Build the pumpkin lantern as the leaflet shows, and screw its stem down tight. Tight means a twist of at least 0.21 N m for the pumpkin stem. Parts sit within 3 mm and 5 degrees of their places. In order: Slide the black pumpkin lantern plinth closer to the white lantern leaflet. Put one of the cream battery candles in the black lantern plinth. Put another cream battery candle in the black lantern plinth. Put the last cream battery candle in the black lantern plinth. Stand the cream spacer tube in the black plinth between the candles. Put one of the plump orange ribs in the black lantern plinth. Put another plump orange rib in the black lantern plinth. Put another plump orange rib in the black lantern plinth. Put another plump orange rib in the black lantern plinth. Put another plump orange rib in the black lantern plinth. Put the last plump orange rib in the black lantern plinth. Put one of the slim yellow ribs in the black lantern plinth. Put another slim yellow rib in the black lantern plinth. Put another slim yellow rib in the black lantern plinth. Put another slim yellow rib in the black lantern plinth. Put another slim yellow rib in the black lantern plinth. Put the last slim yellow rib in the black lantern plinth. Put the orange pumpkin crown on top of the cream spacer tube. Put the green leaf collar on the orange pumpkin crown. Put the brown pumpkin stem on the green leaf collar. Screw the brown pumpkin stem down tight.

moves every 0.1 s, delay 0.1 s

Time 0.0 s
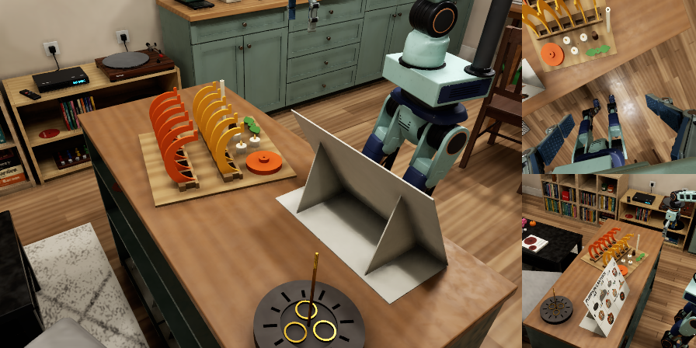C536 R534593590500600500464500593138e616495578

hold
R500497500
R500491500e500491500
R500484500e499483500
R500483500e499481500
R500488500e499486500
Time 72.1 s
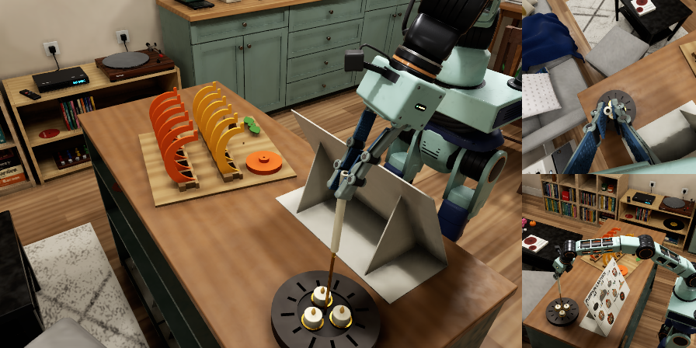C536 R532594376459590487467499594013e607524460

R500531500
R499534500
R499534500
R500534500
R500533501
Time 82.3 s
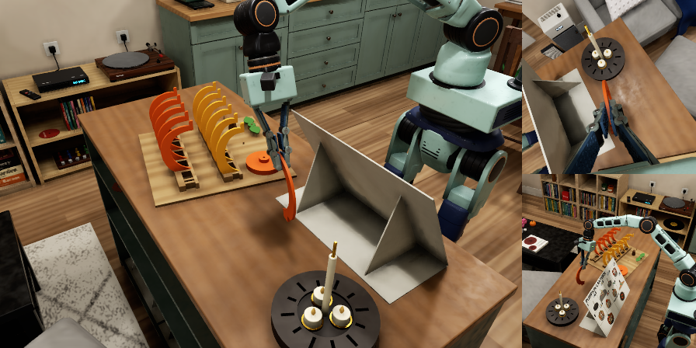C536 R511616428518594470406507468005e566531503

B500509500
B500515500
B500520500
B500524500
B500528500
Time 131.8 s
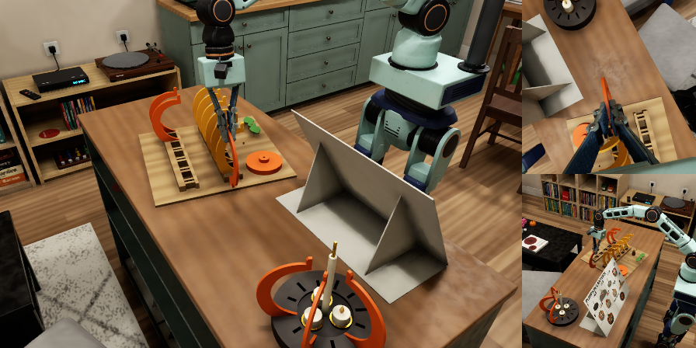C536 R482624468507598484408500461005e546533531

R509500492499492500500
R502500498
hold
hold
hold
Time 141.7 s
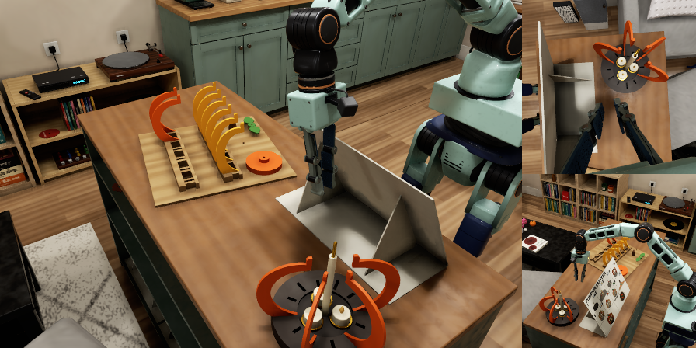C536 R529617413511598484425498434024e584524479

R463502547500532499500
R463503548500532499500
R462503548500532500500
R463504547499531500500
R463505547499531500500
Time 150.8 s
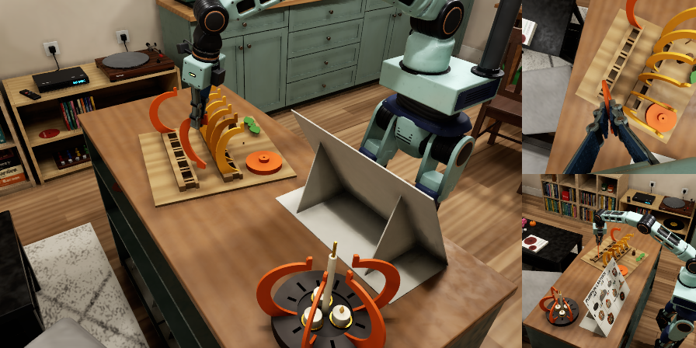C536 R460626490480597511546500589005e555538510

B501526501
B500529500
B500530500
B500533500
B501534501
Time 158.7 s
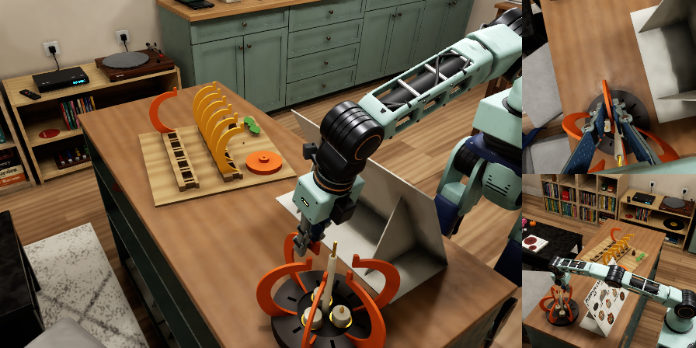C536 R523638391486597521582500557017e606555421

R501490499
R501481499
R498479502500498500500
R494483510500495500507
R486485522499490500500
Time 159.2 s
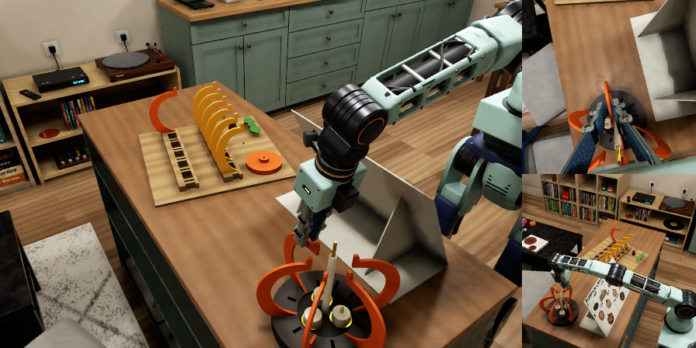C536 R522631391485597521581500559017e607552422

R479485535499485500500
R474488545500481500500
R472491551500478500500
R472494553500476500500
R474495554500476500500
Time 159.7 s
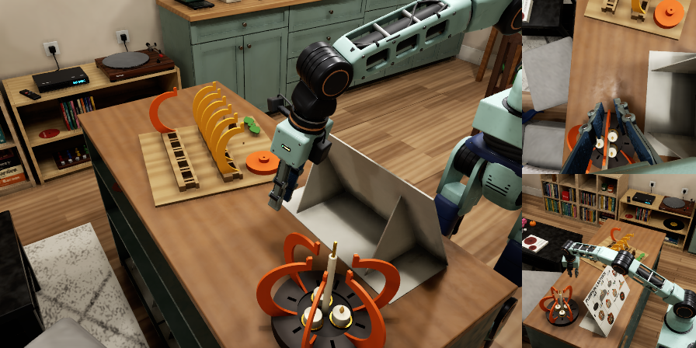C536 R510625413480597514558500582024e604538432

R474497555500476500500
R473499556500475500500
R473500556500475500500
R474500556499475500500
R475500554499475501500
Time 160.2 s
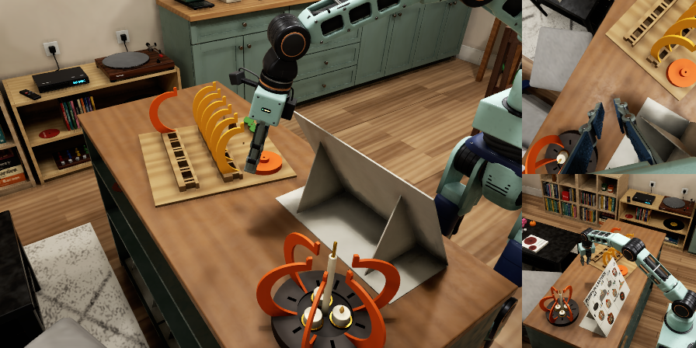C536 R496624443476597504515500599024e597533453

R474501556500475501500
R476501553500477500500
R478501548500479500500
R483501537500483501500
R489501524500489501500
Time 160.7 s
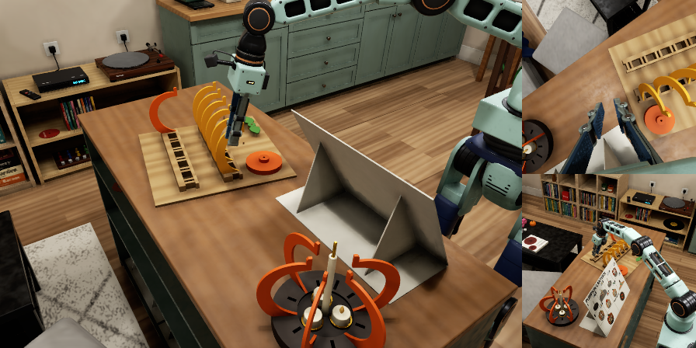C536 R483625471477597493473500596024e587543476

R494500511
R498500503500499500500
hold
hold
hold
B500498500
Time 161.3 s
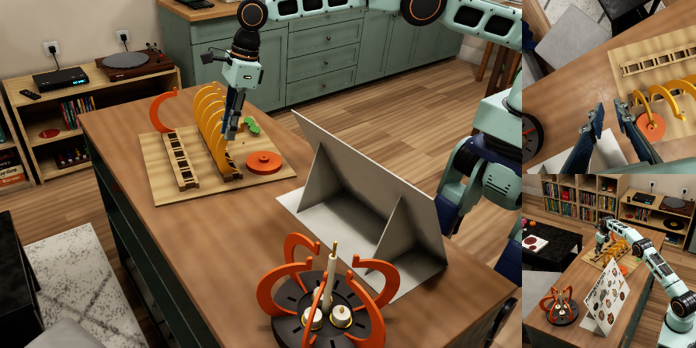C536 R481625475478597492466500594024e585550481

B500495500
B500492500
B500489500
B500486500
B500482500
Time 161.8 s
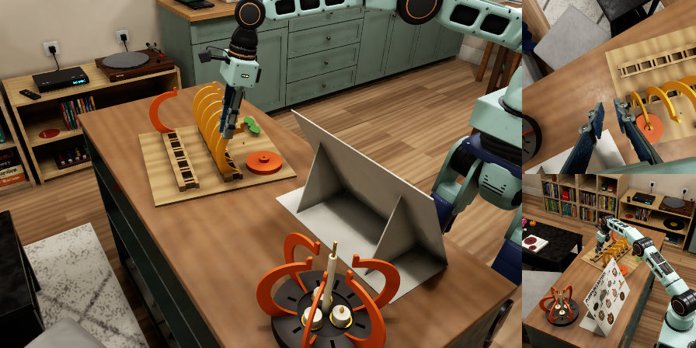C536 R479625478477597492466500594024e583549483

B499479500
B499476500
R500500500 B499474500
B500472500
B500469500
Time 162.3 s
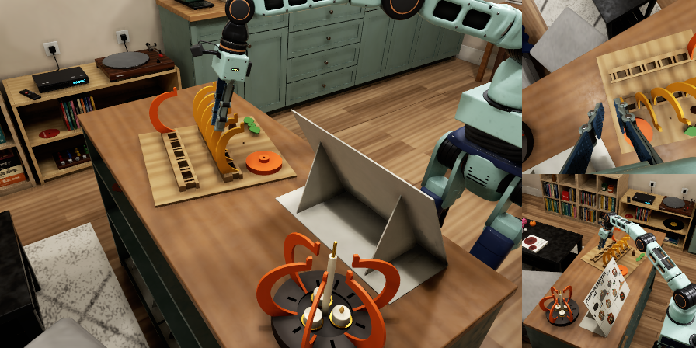C536 R473624488477597492466500594024e577549493

B500467500
B499465500
B499464500
B499463499
B500462499
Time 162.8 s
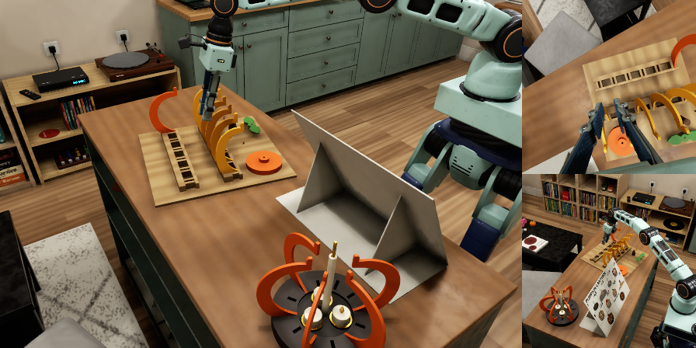C536 R463625503477597492466500594024e567549508

B500461500
B499461500
B499460500
B499461500
B500461500
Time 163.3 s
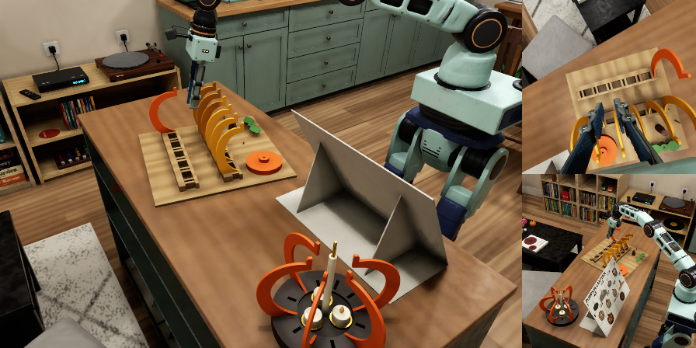C536 R452625521477597492466500594024e555550526

B500462500
B499463500
B499464500
B499466500
B500467500
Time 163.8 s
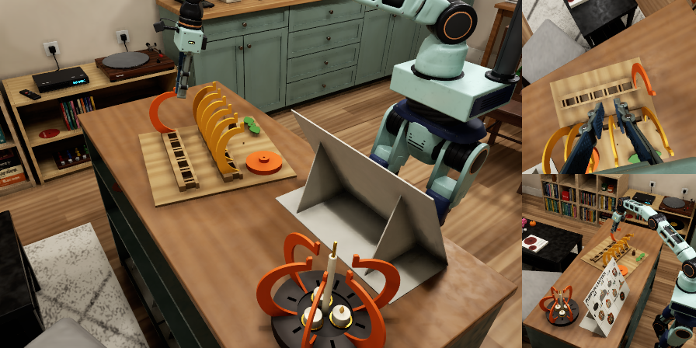C536 R441625538478597492466500594024e544550543

B500470500
B500473500
B499474500
B499477500
B499480500
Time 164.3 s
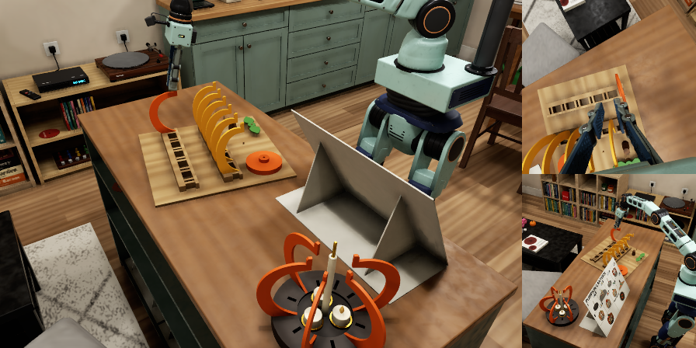C536 R432625552478597492466500594024e536550557

B500483500
B500486500
B500489499
B500493499
B500496500
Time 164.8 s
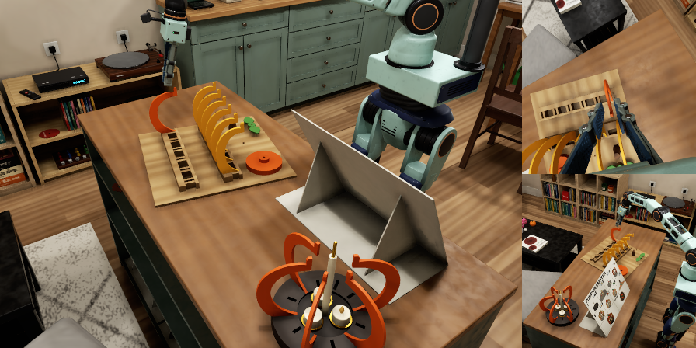C536 R427625559478597492466500594024e531550564

hold
hold
hold
R498508497
R496518494501500500500
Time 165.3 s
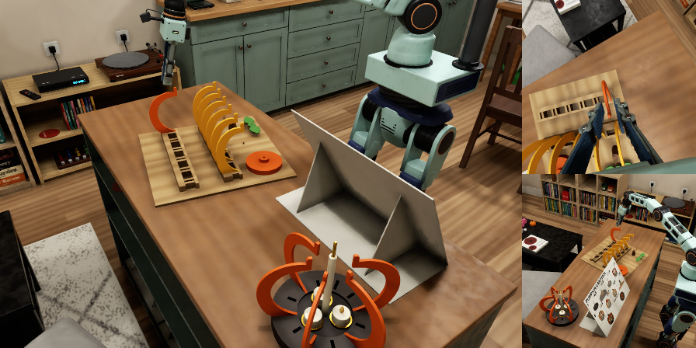C536 R427625560477597492467500594024e530550565

R495527493501499500500
R495529494501499501500
R496525496
R497518498
R498509499
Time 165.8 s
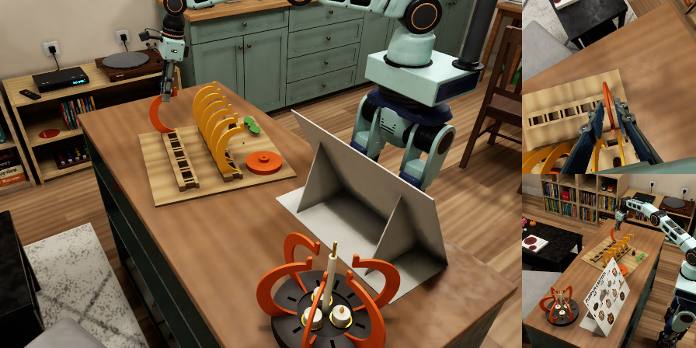C536 R425638557477597493466499594024e528559563

R499503500
hold
R500500500500500500476
hold
hold
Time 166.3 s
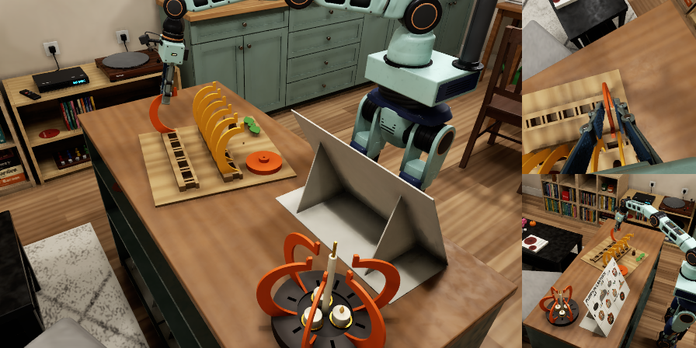C536 R424640557477597493466499594018e528561563

hold
hold
hold
hold
hold
R500493500
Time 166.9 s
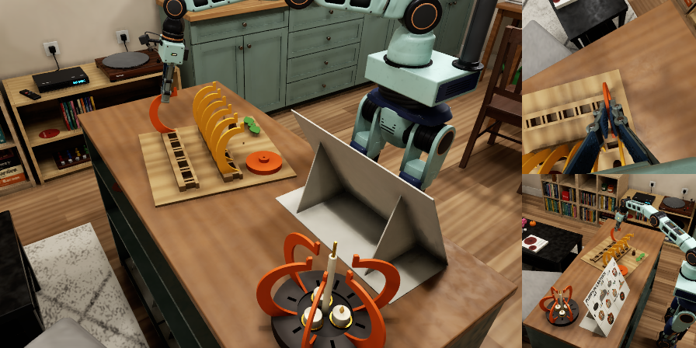C536 R424640557477597493466499594005e528561563

R500486500
R501480499
R502480497500502500500
R507484489499507499500
R513488479499512499500
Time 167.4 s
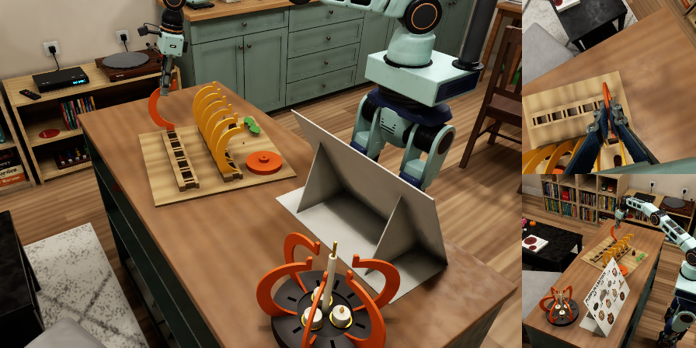C536 R425632556477597493467499594005e528557563

R520489466499520498500
R527489455499526498500
R530491450499529498500
R531493449499530498500
R533496448498531498500
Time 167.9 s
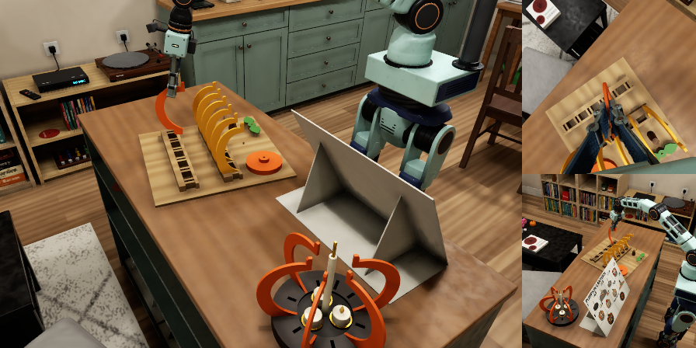C536 R436627537477597499505502600005e537538548

R533498449498532498500
R533498449498532499500
R533498449498532499500
R533499452499532499500
R531501456499530500500
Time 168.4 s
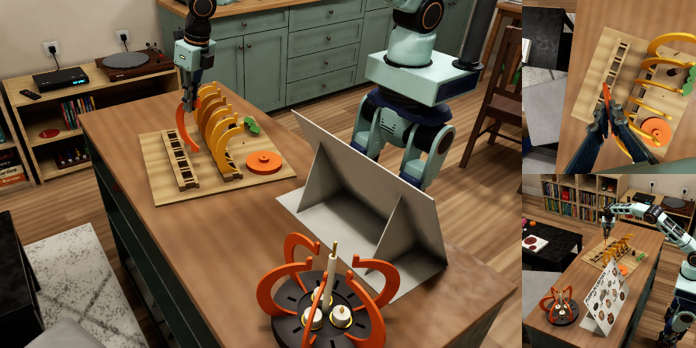C536 R453625510481598508560505580005e548531527

R523501467499522500500
R515500479500515500500
R507500490500508500500
R502501497
hold
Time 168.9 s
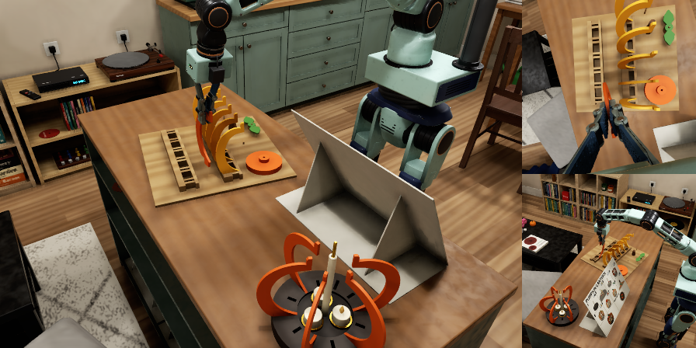C536 R464625494484598514585506553005e554534515

hold
hold
B500503500
B500507500
B500511500
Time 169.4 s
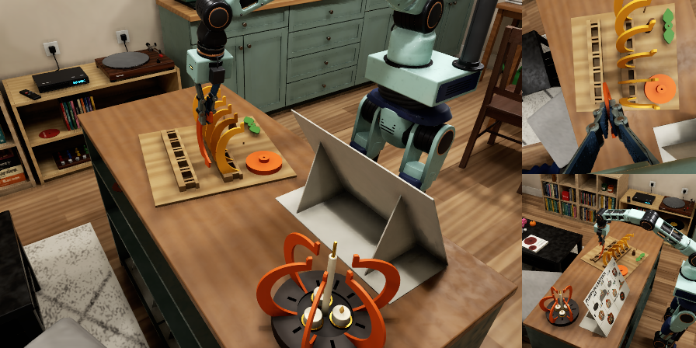C536 R465625494484598514585506553005e555534515

B500514500
B501517500
B501520499
B501524499
B500527499
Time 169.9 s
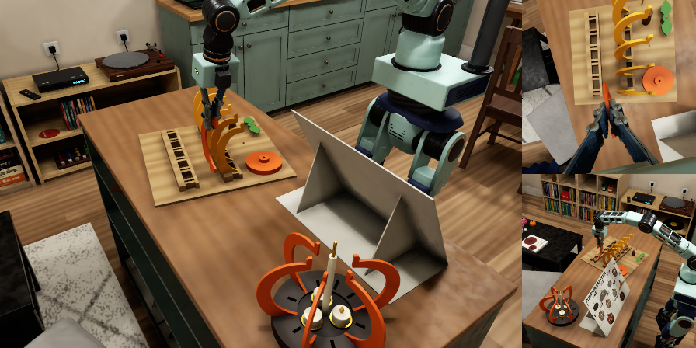C536 R469625486484598514585506553005e559533508

B500529500
B500531500
B501533499
B501535499
B501537499
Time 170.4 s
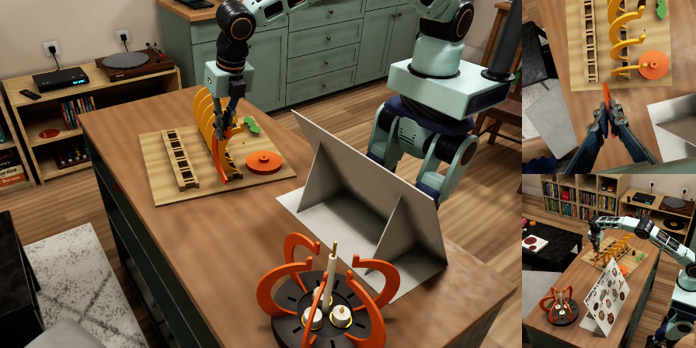C536 R478625472484598514585506553005e567534495

B501538500
B501539499
B501539499
B501539499
B501539500
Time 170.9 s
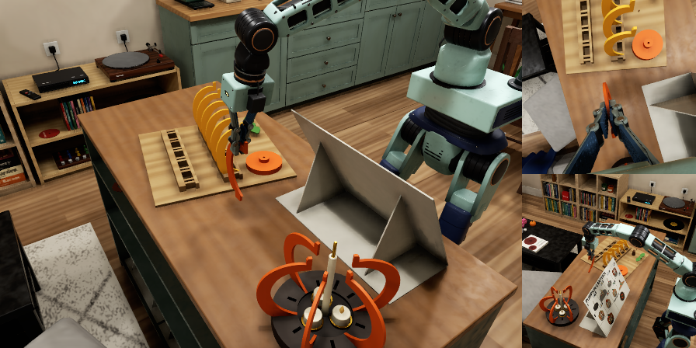C536 R489625455484598514585506552005e578534477

B500539499
B500538499
B501537499
B501535500
B501532500
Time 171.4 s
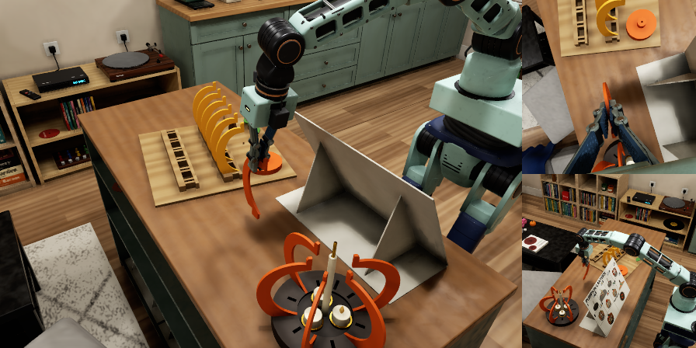C536 R500625438484598514585506552005e589533460

B501530499
B501529499
B500527500
B500523500
B500519499
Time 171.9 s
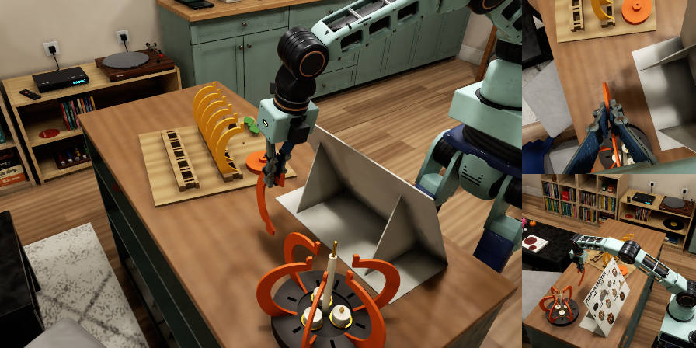C536 R508625425484598514585506552005e597534446

B501517499
B500514500
B500510500
B500506500
hold
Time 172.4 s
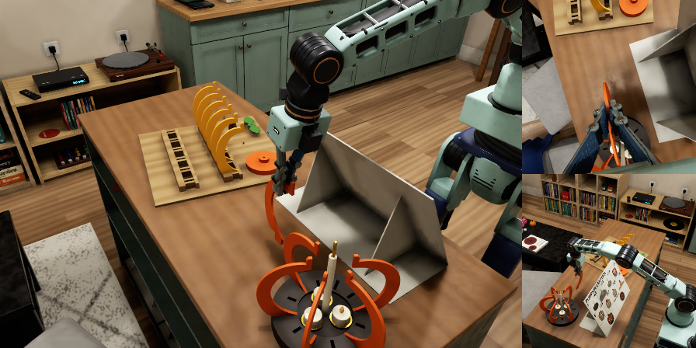C536 R512625419484598514585506552005e602534439

hold
hold
hold
hold
R507501494501507500500
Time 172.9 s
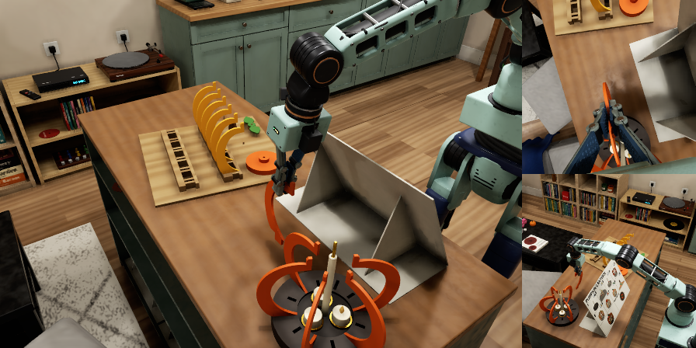C536 R512625419484598514585506552005e602534439

R515502487501515499500
R524504478502523499500
R531505473503530498500
R536507469503535497500
R536508468503537497500
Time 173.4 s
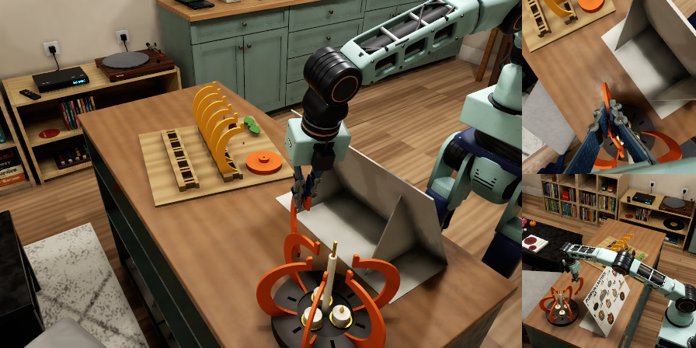C536 R523627409493597522599504515005e605538432

R534510469502536497500
R529511471501531497500
R521510478500523498500
R513508485499516499500
R506504492499509499500
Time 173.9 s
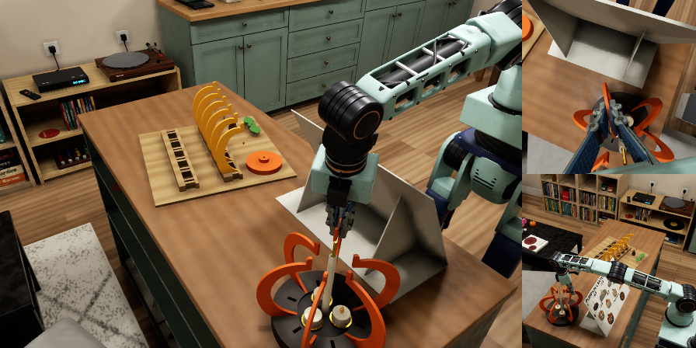C536 R538632394510597523592500461005e605551425

hold
hold
hold
R503501502
R504502503
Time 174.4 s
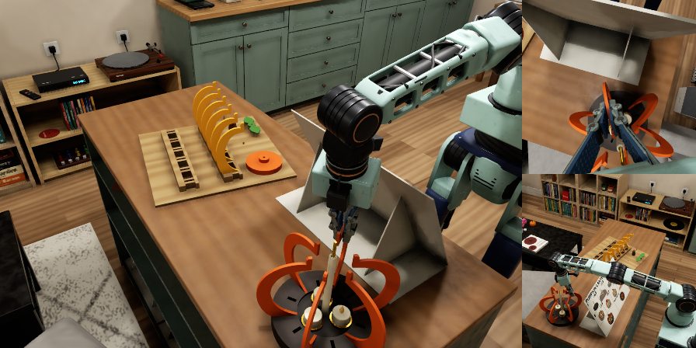C536 R539633393511597522590499456005e604553425

R503501501500499501500
R501500500
hold
hold
hold
hold
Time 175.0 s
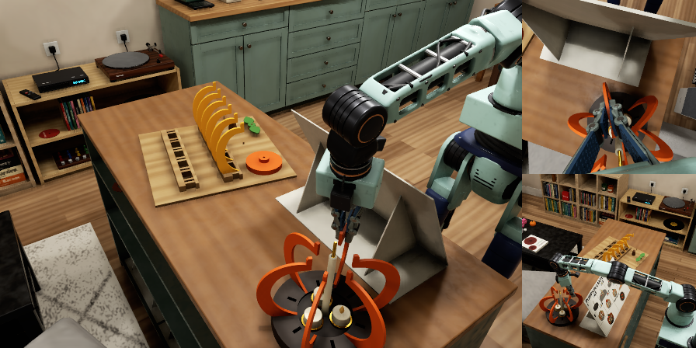C536 R540633393511597522590500457005e606550424

hold
R500501500
hold
R500502500
R500503500
R500503500
R500502500
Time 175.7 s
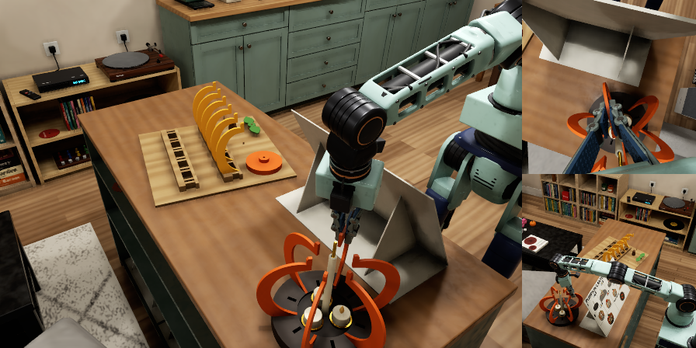C536 R540634393511597522590500457005e606551424

R500503500
R500504500
R500506500500501500500
R500506500
R500505500500500500500
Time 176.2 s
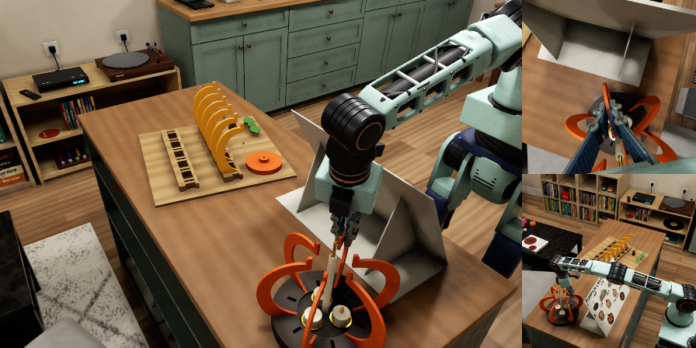C536 R540636393511597522590500456005e606552424

R500504500
R500503500
R500502500
R500502500
R500502500
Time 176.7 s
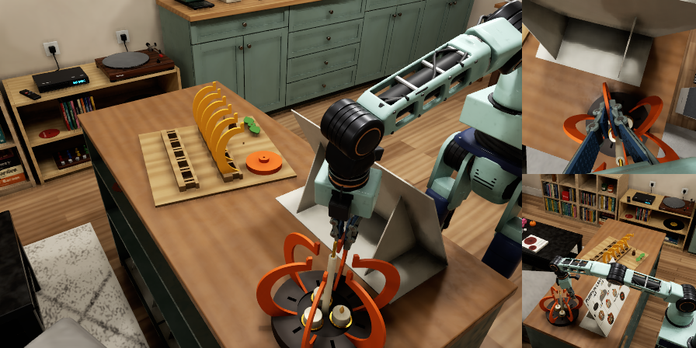C536 R540638393511597523590500457005e606553424

R500503500
hold
R500500500
hold
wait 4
R500500500500500500514
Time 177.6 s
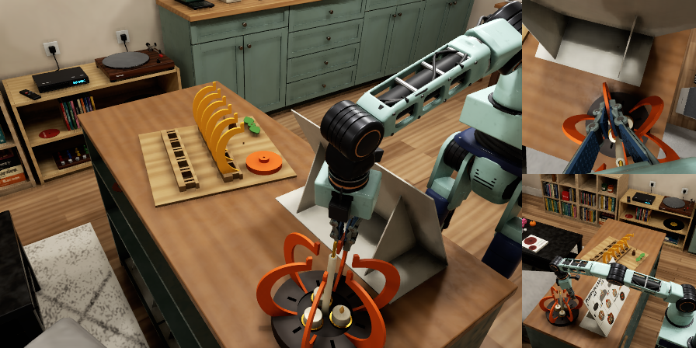C536 R540639393511597523590500457005e606553424

R500500500500500500511
hold
hold
hold
hold
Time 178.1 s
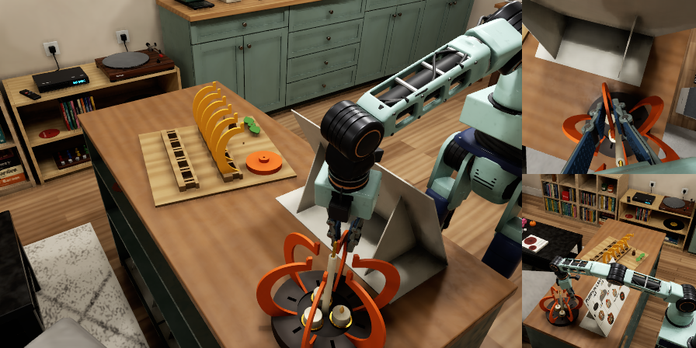C536 R540639393511597523590500457017e606553424

hold
hold
R499491499
R499482499
R499478502500497500500
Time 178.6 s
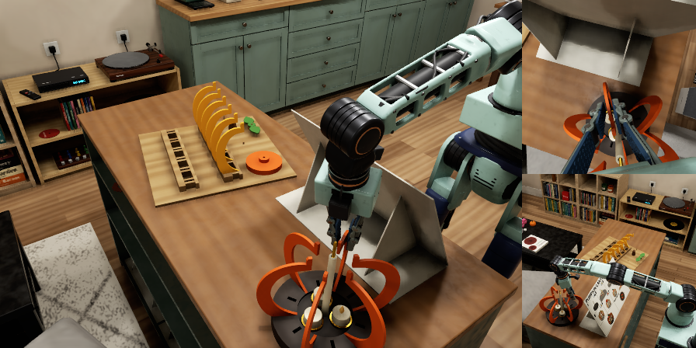C536 R540636393511597522590500457017e606553424

R498480507500494500507
R497480517501488499500
R495480527501482498500
R492481534501478499500
R488484538501475499500
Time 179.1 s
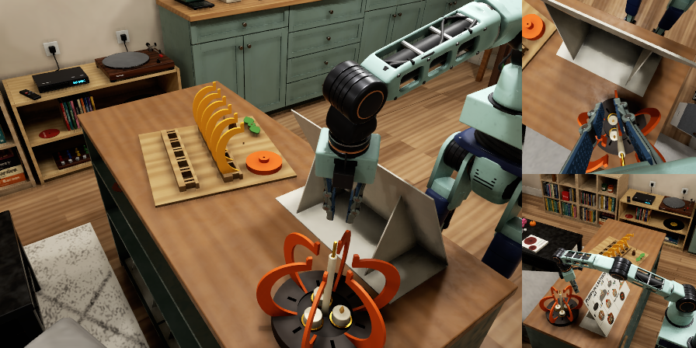C536 R538625402507597525597499477024e608543426

R483487542501472499500
R477491547501470500500
R473494551501468501500
R471496551502467501500
R470498551502467501500
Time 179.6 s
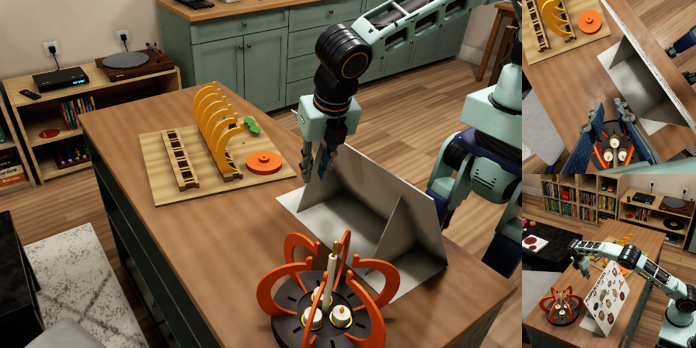C536 R527620427493596527595498531024e611526435

R469500551501467501500
R468501552500467501500
R468502550500468502500
R468503550500468502500
R469503548500468502500
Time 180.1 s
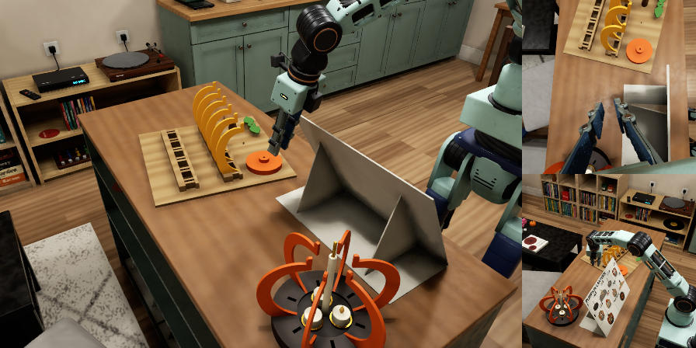C536 R510620454477596519560499580024e606518452

R468503550500468502500
R468504550500468502500
R468504551500468502500
R469505550499469501500
R472505547499470501500
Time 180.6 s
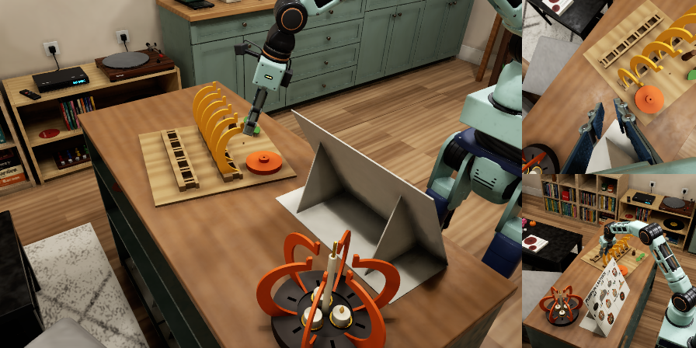C536 R493623481469595502505499600024e596519478

R474505544499473502500
R481504533499480502500
R487503523500486501500
R494502510500493501500
hold
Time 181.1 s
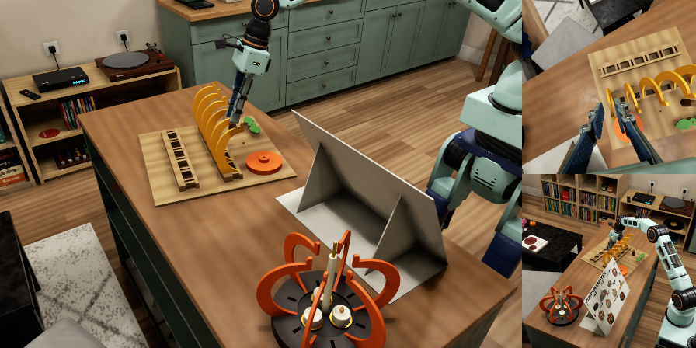C536 R483625499470595489466500594024e588531500

hold
hold
R497508497
R494517495501500500500
R493526495
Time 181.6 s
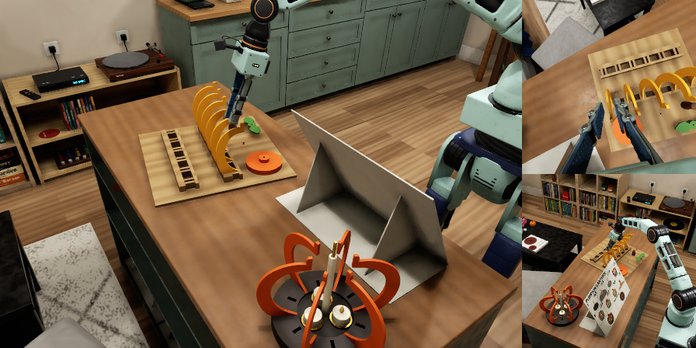C536 R482627499469595489466500594024e587532501

R493529495
R495525498
R496518499
R498509499
hold
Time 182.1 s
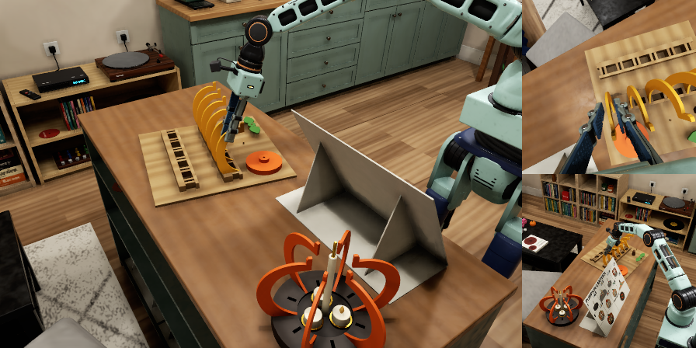C536 R479639497469595490466499594024e583541500

hold
R500500501500500500476
hold
hold
hold
